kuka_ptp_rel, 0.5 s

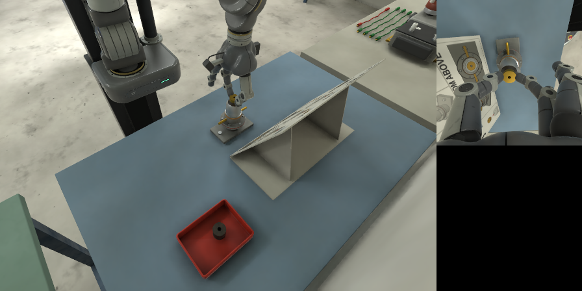R joints 6 8 35 114 -25 70 -163, 456 197 152, 0 0 -100, -100 9 0, 23, tips 0 -24 176, 30 95 176, 0 22 178, -30 94 176. Torso joints 668. Camera 878 -164 631, -49 35 -80, 57 82 1

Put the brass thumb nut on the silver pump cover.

PTP_REL {A1 -3.66, A2 -0.16, A3 -4.01, A4 -0.02, A5 0.72, A6 -0.03, A7 42.02}
GRIP(8.2)
